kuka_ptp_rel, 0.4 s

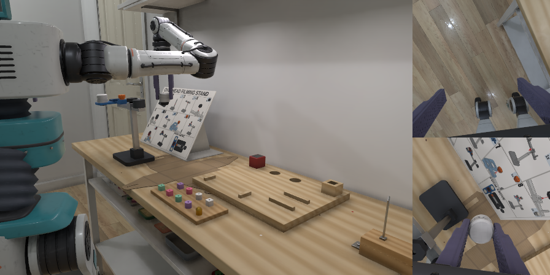R joints 74 85 -47 106 96 -116 44, 351 -465 251, 0 -1 -100, -37 -93 1, 41. L joints 89 17 -63 78 83 -116 59, 508 92 247, 0 0 -100, 0 -100 0, 128. Torso joints 311. Base. Camera -816 -291 359, 93 -27 -23, -28 -96 -1

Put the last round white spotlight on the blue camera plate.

R: PTP_REL {A1 8.38, A2 -2.82, A3 -8.20, A4 -1.06, A5 -0.27, A6 0.00, A7 -1.78}
R: GRIP(30.7)
